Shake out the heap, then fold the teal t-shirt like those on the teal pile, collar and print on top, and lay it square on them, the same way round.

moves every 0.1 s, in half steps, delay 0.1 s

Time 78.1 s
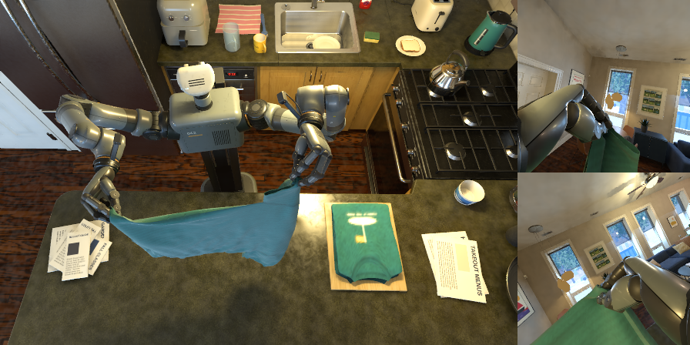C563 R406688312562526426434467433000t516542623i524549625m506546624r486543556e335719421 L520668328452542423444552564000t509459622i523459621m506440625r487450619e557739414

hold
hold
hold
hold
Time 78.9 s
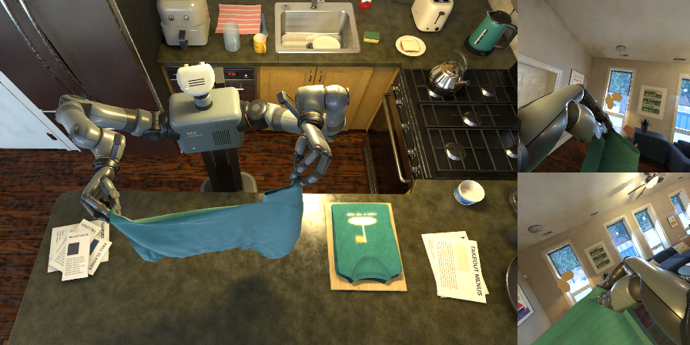C563 R406688312562526426434467433000t516542623i524549625m506546624r486543556e335719421 L520668328452542423444552564000t509459622i523459621m506440625r487450619e557739414

hold
hold
hold
hold
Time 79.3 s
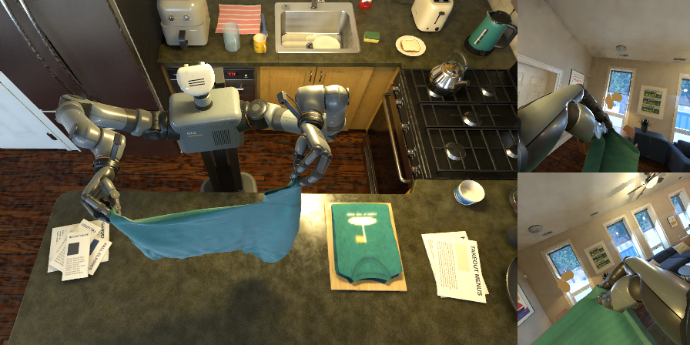C563 R406688312562526426434467433000t516542623i524549625m506546624r486543556e335719421 L520668328452542423444552564000t509459622i523459621m506440625r487450619e557739414

hold
hold
hold
hold
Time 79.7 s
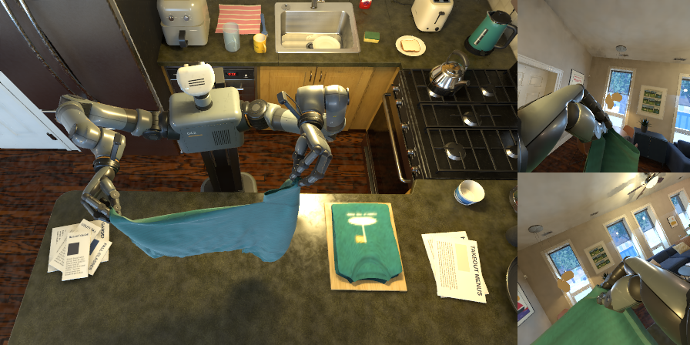C563 R406688312562526426434467433000t516542623i524549625m506546624r486543556e335719421 L520668328452542423444552564000t509459622i523459621m506440625r487450619e557739414

hold
hold
hold
hold
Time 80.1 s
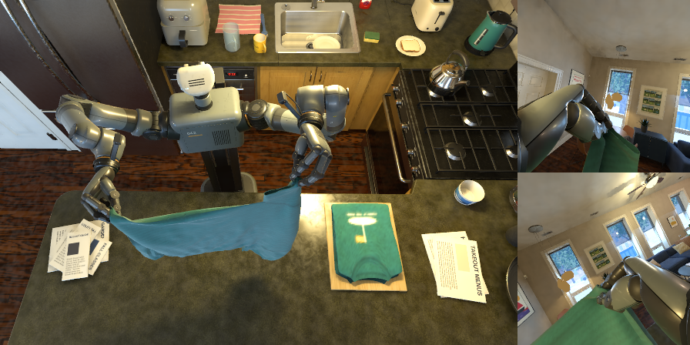C563 R406688312562526426434467433000t516542623i524549625m506546624r486543556e335719421 L520668328452542423444552564000t509459622i523459621m506440625r487450619e557739414

hold
hold
hold
hold
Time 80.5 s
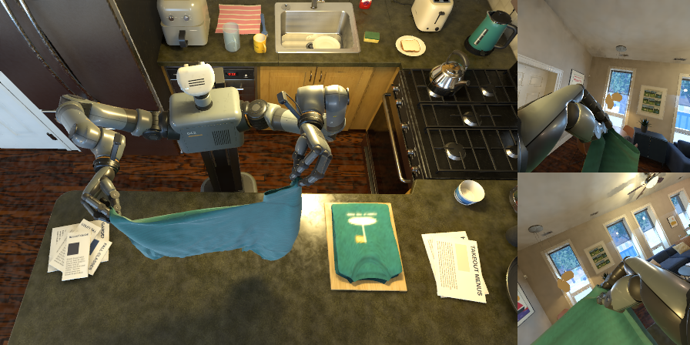C563 R406688312562526426434467433000t516542623i524549625m506546624r486543556e335719421 L520668328452542423444552564000t509459622i523459621m506440625r487450619e557739414

hold
hold
hold
hold
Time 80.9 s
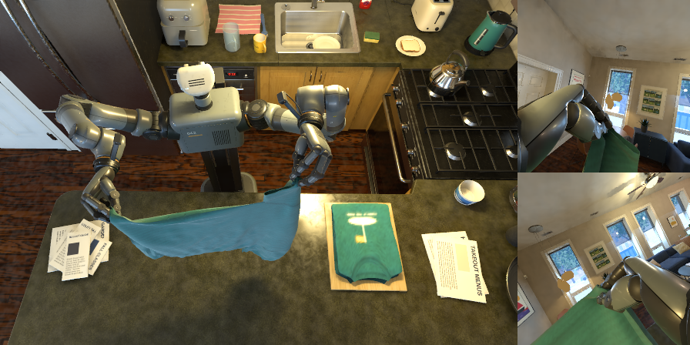C563 R406688312562526426434467433000t516542623i524549625m506546624r486543556e335719421 L520668328452542423444552564000t509459622i523459621m506440625r487450619e557739414

hold
hold
hold
hold
hold
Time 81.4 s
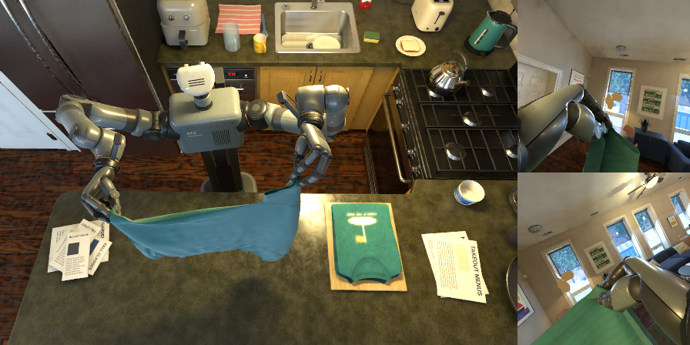C563 R406688312562526426434467433000t516542623i524549625m506546624r486543556e335719421 L520668328452542423444552564000t509459622i523459621m506440625r487450619e557739414

Re495508491
Re493516483
Re493518481
Re493516483
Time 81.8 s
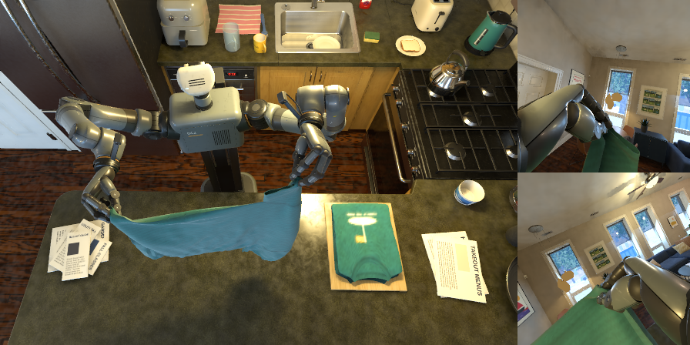C563 R406688312562526426434467433000t516542623i524549625m506546624r486543556e334721419 L520668328452542423444552564000t509459622i523459621m506440625r487450619e557739414

Re494514485
R499498502e494514485
Re496516485
Re498514484
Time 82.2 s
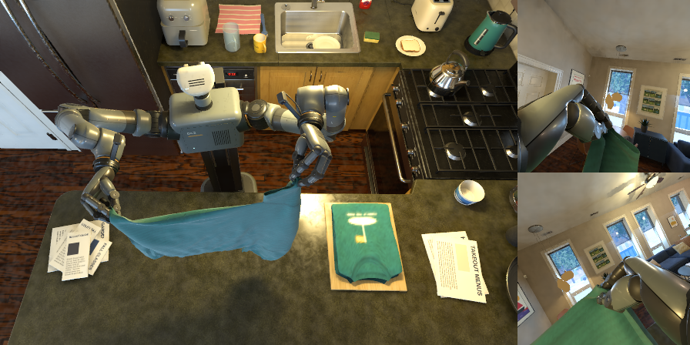C563 R406688312562526426434467433000t516542623i524549625m506546624r486543556e333724416 L520668328452542423444552564000t509459622i523459621m506440625r487450619e557739414

Re498514484
hold
Re498514486
Re497516482
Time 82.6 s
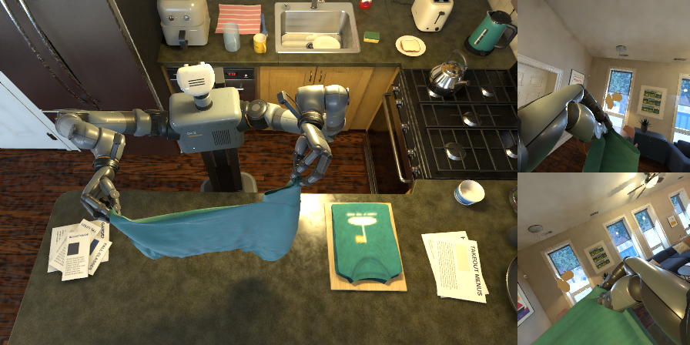C563 R406688312562526426434467433000t516542623i524549625m506546624r486543556e332727413 L520668328452542423444552564000t509459622i523459621m506440625r487450619e557739414

Re498516484
R501498502e500514485
R501498502e499510490
hold
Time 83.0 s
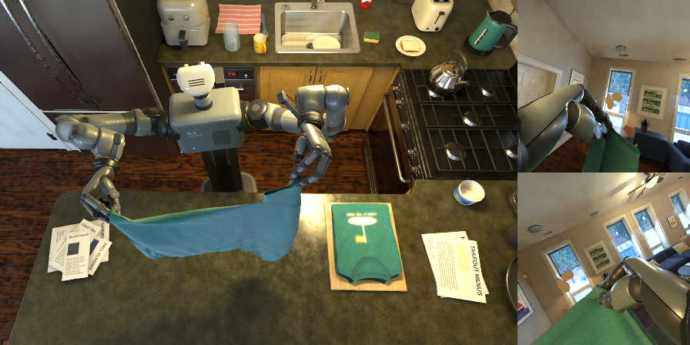C563 R406688312562526426434468433000t516542623i524549625m506546624r486543556e332731409 L520668328452542423444552564000t509459622i523459621m506440625r487450619e557739414

hold
hold
hold
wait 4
R492498502500502500500 L492500500
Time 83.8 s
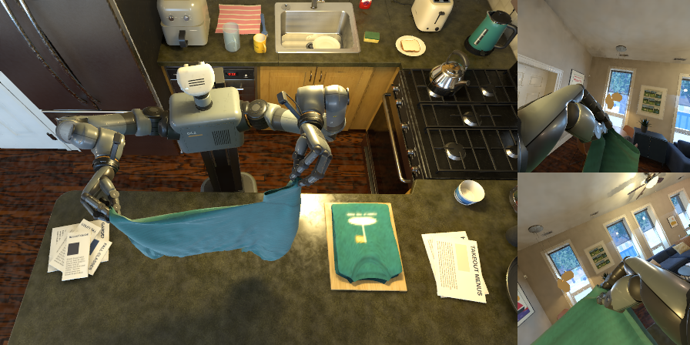C563 R406688312562526426434467433000t516542623i524549625m506546624r486543556e332731409 L520668328452542423444552564000t509459622i523459621m506440625r487450619e557739414

R485496504 L482500501
R472496505498504499500 L467502501501500498500
R462494506497506497500e488500524 L454502500
R454492506499508496500e487498528 L446504498501502498500
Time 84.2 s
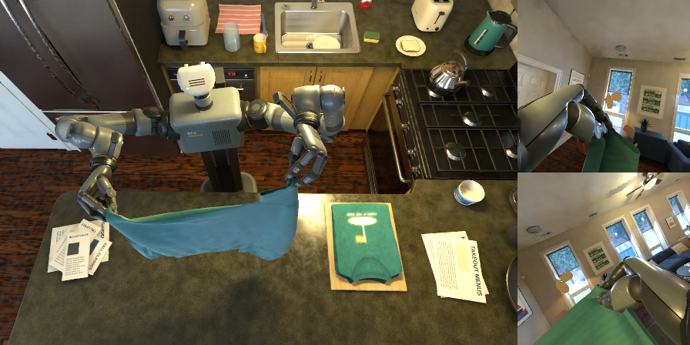C563 R403687312561525425432467434000t516542623i524549625m506546624r486543556e331731411 L516668328452543423444552564000t509459622i523459621m506440625r487450619e556738413

R450490507499510496500 L439504498501502496500
R450492507497510497500 L439504496
R450492507497508497500 L439504498501502498500
R450490507499508496500 L441506497501502496500
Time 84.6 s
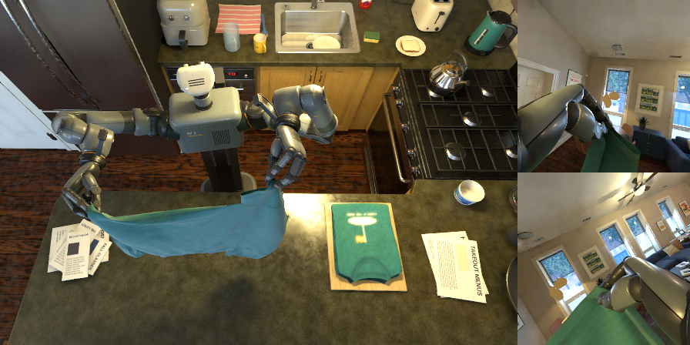C563 R393686314557522421427468439000t516541623i524549625m506546624r486543556e328732416 L503669327453544424446553565000t509459622i523459621m506440625r487450619e553736409

R451490509499510496500 L439504498501502496500
R451490509497510497500 L439504498
R453492509497508497500 L439504498501500498500
R452492507499508496500 L441504497501500496500
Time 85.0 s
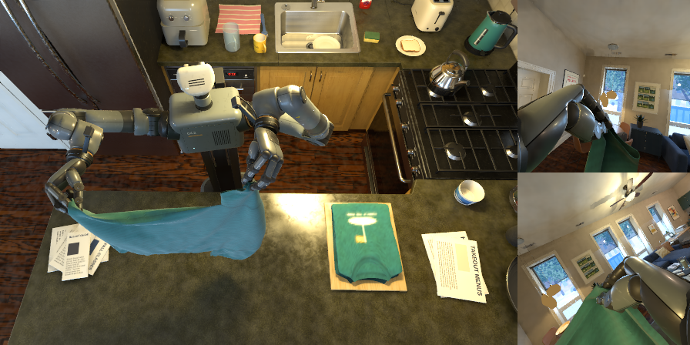C563 R381683315552520417422470445000t516541623i524549625m506546624r486543556e325734420 L490670326453546425448554566000t509459622i523459621m506440625r487450619e548732405

R450492507498510494500 L439504498501502496500
R451490509497510495500 L439506496501502496500
R453490509497508497500 L441504497
R458492507497508497500 L448504498501502498500e470490479
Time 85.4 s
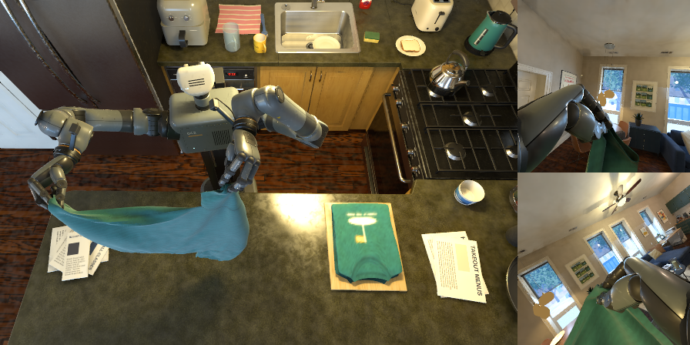C563 R370682317547516413418472451000t516541623i524549625m506546624r486543556e323736424 L476672325454548426450555567000t509459622i523459621m506440625r487450619e542729401

R462492506499508496500 L454504500501502498500
R472494505499506498500 L466502499
R483496505 L479502499499500498500
R492498502 L492500500
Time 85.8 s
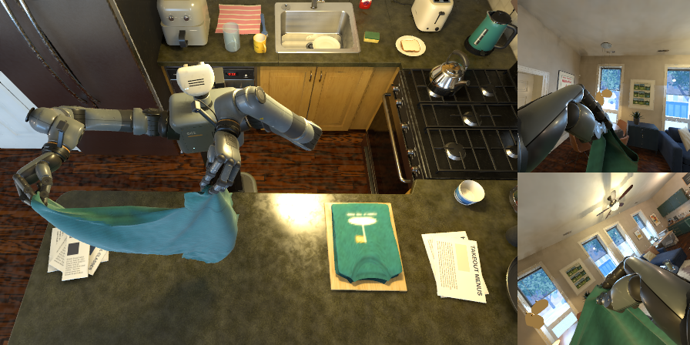C563 R362680318543514411415473455000t516541623i524549625m506546624r486543556e322738426 L466673325454550427452555568000t509459622i523459621m506440625r487450619e536726397

hold
Li499515491
hold
hold
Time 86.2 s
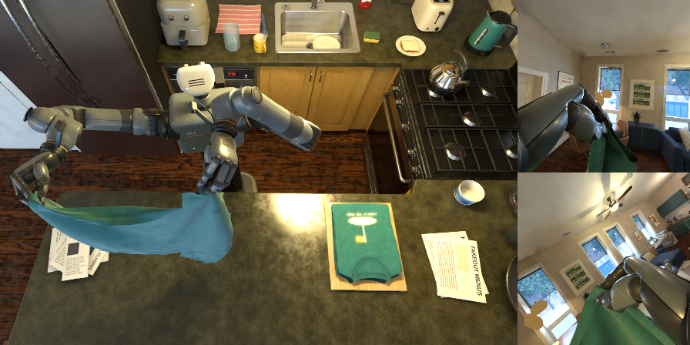C563 R361680318542514411415473455000t516541623i524549625m506546624r486543556e321738427 L465673325454550426452556568000t509459622i523459621m506440625r487450619e535726397

hold
hold
R502498499 L500500500
hold
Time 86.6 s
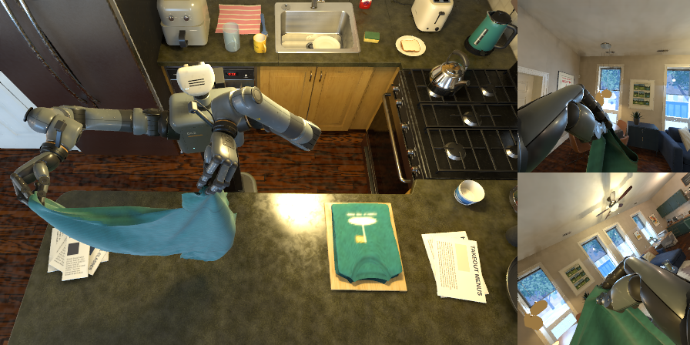C563 R361680318542514410415473455000t516541623i524549625m506546624r486543556e321738427 L465673325454550426452556568000t509459622i523459621m506440625r487450619e535726397

hold
hold
R501500502
hold
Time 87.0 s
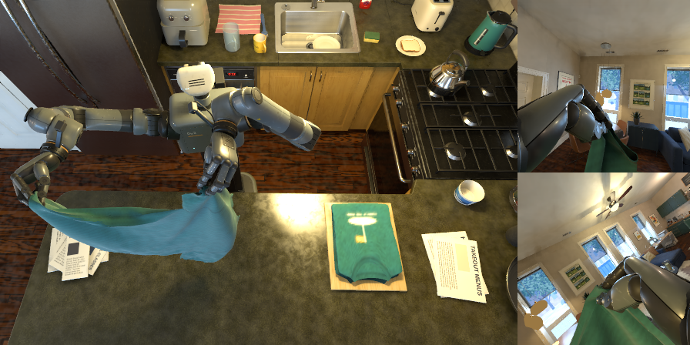C563 R361680318542514411415473455000t516541623i524549625m506546624r486543556e322738426 L465673325454550426452556568000t509459622i523459621m506440625r487450619e535726397

hold
hold
hold
hold
